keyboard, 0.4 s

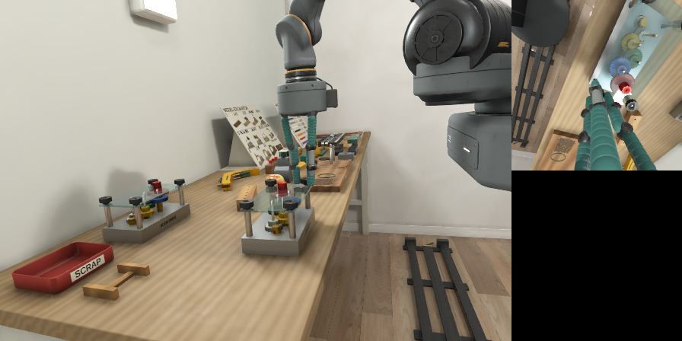R 96 162 713, 0 100 0, -66 0 -75, 24. Base. Camera 1062, -2 19 98, 100 8 0

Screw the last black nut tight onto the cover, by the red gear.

> q2 z15
